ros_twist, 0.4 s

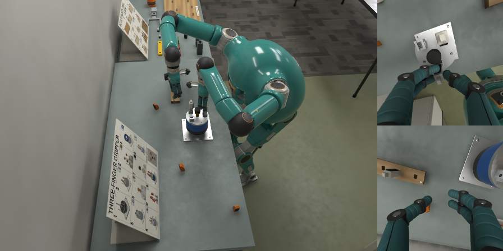R 466 -77 141, -1 0 -100, 0 100 0, 31, tips 0 -25 145, 12 23 146, -12 23 146. L 380 95 176, -2 3 -100, -63 -78 -1, 8, tips 0 13 145, 12 -9 145, -12 -15 146. Base. Camera 817 934 1153, -25 -59 -77, -92 39 0

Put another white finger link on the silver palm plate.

right_twist: {linear: {x: 0.000, y: 0.000, z: 0.000}, angular: {x: 0.00, y: 0.00, z: 0.00}}
right_gripper: {position: 0.030}
right_thumb: {thumb_x: 0.000, thumb_y: 0.000, thumb_z: 0.000}
right_index: {index_x: 0.000, index_y: 0.000, index_z: 0.000}
right_middle: {middle_x: 0.000, middle_y: 0.000, middle_z: 0.000}
left_twist: {linear: {x: 0.000, y: 0.000, z: 0.000}, angular: {x: 0.00, y: 0.00, z: 0.00}}
left_gripper: {position: 0.022}
left_thumb: {thumb_x: 0.000, thumb_y: 0.023, thumb_z: 0.000}
left_index: {index_x: 0.000, index_y: -0.022, index_z: 0.001}
left_middle: {middle_x: 0.000, middle_y: -0.020, middle_z: 0.001}
cmd_vel: {linear: {x: 0.000, y: 0.000}, angular: {z: 0.000}}
